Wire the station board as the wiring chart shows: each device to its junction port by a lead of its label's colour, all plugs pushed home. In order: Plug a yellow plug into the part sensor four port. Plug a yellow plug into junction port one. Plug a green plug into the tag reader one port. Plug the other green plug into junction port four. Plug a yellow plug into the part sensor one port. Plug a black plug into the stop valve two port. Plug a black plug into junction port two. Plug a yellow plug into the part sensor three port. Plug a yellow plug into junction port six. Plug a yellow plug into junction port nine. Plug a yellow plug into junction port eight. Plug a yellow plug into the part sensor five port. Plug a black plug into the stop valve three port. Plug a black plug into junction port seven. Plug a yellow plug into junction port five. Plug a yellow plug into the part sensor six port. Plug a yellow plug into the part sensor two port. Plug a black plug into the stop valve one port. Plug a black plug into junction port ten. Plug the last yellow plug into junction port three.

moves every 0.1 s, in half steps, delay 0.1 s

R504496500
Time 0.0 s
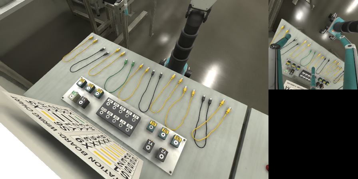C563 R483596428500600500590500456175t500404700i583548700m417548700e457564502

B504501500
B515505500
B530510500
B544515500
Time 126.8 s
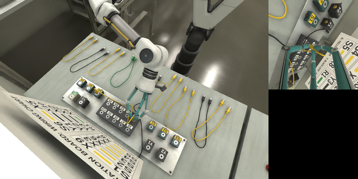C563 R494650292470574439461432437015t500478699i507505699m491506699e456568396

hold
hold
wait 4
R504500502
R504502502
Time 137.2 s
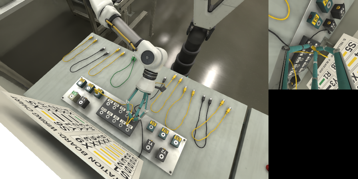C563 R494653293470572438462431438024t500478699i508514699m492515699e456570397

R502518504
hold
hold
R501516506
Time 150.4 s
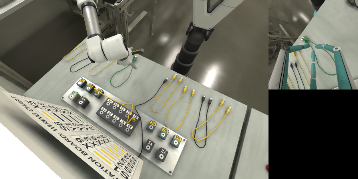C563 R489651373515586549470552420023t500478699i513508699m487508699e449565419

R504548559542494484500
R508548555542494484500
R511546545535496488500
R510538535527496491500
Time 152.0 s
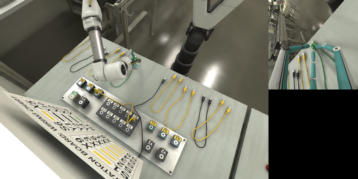C563 R490662387522562576483579441023t500478699i513508699m487508699e452576409

hold
hold
hold
hold
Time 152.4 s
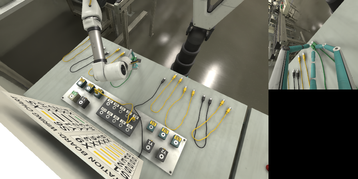C563 R490662387522562576483579441023t500478699i513508699m487508699e452576409

hold
hold
hold
hold
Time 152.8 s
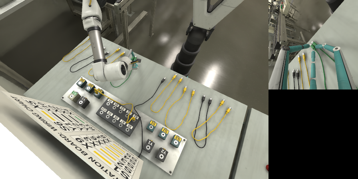C563 R490662387522562576483579441023t500478699i513508699m487508699e452576409

hold
hold
hold
hold
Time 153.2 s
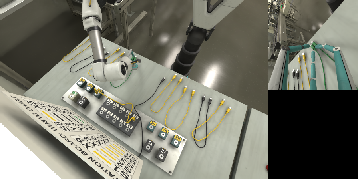C563 R490662387522562576483579441023t500478699i513508699m487508699e452576409

hold
hold
hold
hold
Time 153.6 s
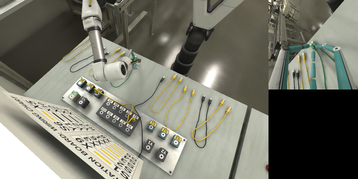C563 R490662387522562576483579441023t500478699i513508699m487508699e452576409

hold
hold
hold
hold
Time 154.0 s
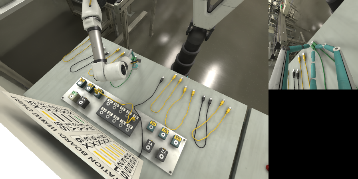C563 R490662387522562576483579441023t500478699i513508699m487508699e452576409

hold
hold
hold
hold
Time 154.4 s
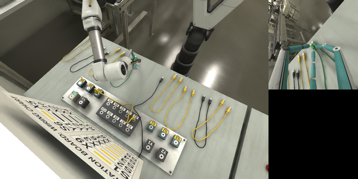C563 R490662387522562576483579441023t500478699i513508699m487508699e452576409

R493506509500504500500
R486514517500508500500
R484520520500510500500
R488522517
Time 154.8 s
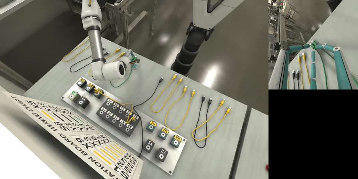C563 R489663389524562575481579441023t500478699i513508699m487508699e452577411

R495518510
R498516504
hold
R502506502
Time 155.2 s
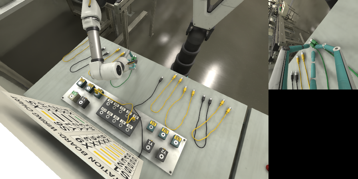C563 R487667390526562574480579442022t500478699i513507699m487508699e452578413

R506502505
R510500505
R511500507
R513500507m500500501
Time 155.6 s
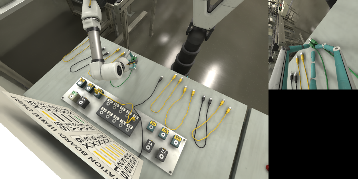C563 R488667391526562574480579442022t500478699i513506699m486508699e452579413

R511500509
R507502509m501501501
Rm501503501
Rm500504501
